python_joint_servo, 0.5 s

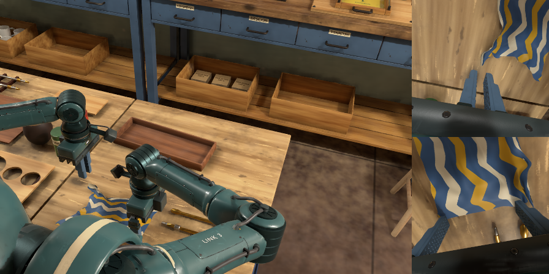R joints 66 32 -86 102 68 -86 -19, 418 -100 13, 0 0 -100, 100 -1 0, 108. L joints 65 28 -73 91 68 -96 -30, 480 111 64, 1 1 -100, -100 -1 -1, 12. Torso joints 387. Base. Camera -148 -415 816, 74 23 -63, 33 -94 4
right.servo_j([1.144, 0.553, -1.495, 1.780, 1.186, -1.500, -0.337])
right.gripper.move(0.108)
left.servo_j([1.142, 0.483, -1.266, 1.595, 1.184, -1.676, -0.531])
left.gripper.move(0.012)
torso.move(0.387)
base.move(0.000, 0.000, 0.000)

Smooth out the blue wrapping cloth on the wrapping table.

right.servo_j([1.140, 0.552, -1.500, 1.772, 1.184, -1.499, -0.341])
left.servo_j([1.135, 0.474, -1.271, 1.578, 1.174, -1.664, -0.537])
left.gripper.move(0.009)
